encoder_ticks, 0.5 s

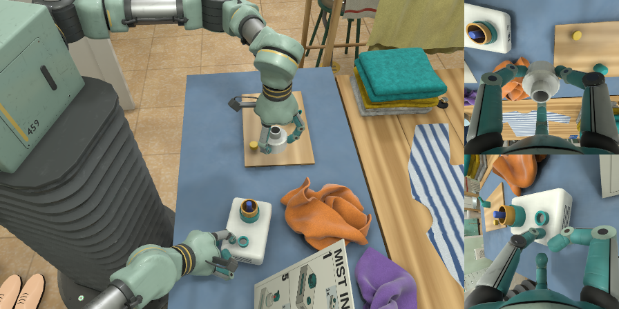R joints 80 44 -112 110 -141 23 27, 518 -68 865, 38 65 -66, -33 -57 -75, 10, tips 0 -1 146, 16 9 108, -16 9 108. L joints 83 29 -76 84 -141 124 145, 563 165 979, 0 0 -100, -71 71 0, 51, tips 0 32 146, 29 -18 146, -30 -17 146. Torso joints 381. Base. Camera 663 -376 1636, -22 57 -79, 95 29 -6
2959,2544,773,3295,447,2305,2359,10,0,-1,146,16,9,108,-16,9,108,2996,2378,1182,3006,446,3460,3703,51,0,32,146,29,-18,146,-30,-17,146,381,0,0,2048

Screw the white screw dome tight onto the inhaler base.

2957,2540,769,3290,449,2307,2358,12,0,4,145,17,10,108,-17,10,108,2980,2232,1199,2990,396,3497,3801,36,0,12,139,5,-2,135,-6,-2,135,380,0,0,2048
